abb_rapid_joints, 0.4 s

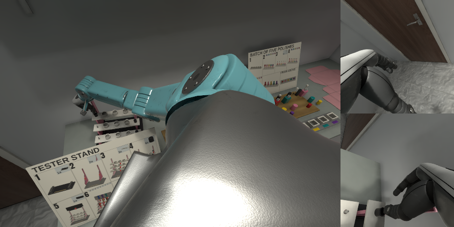R joints 38 27 -16 53 22 -50 -5, 593 -437 164, 0 -21 -98, 100 -1 0, 14, tips 16 26 125, 15 68 126, 6 43 74. L joints 75 43 -36 119 61 -115 51, 443 235 552, 0 0 -100, -100 0 0, 96, tips 15 12 123, 21 -106 124, 4 -106 125. Torso joints 496. Base. Head -71 50. Camera 47 -74 749, 21 -61 -76, -95 -32 0
T_ROB_R: MoveAbsJ [38.4,27.1,-15.5,52.7,21.8,-49.5,-5.0], vmax, fine, tool0;
T_ROB_R: g_MoveTo 14.4;
T_ROB_R: Set_thumb [16.3,26.0,125.1];
T_ROB_R: Set_index [15.1,67.6,125.7];
T_ROB_R: Set_middle [6.4,43.3,73.9];
T_ROB_L: MoveAbsJ [74.7,43.2,-35.5,119.1,61.3,-115.3,51.1], vmax, fine, tool0;
T_ROB_L: g_MoveTo 96.0;
T_ROB_L: Set_thumb [15.2,12.0,123.1];
T_ROB_L: Set_index [21.2,-105.7,124.2];
T_ROB_L: Set_middle [4.1,-106.2,125.3];
Set_torso [495.7];
Set_base [0.0,0.0,0.0];
Set_head [-71.0,49.5];

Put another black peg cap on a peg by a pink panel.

T_ROB_R: MoveAbsJ [37.9,27.4,-15.3,53.9,21.8,-50.0,-4.7], vmax, fine, tool0;
T_ROB_R: g_MoveTo 13.9;
T_ROB_R: Set_thumb [15.3,26.0,125.0];
T_ROB_R: Set_index [15.1,66.8,125.6];
T_ROB_R: Set_middle [6.4,43.5,73.8];
Set_base [0.1,0.0,0.0];
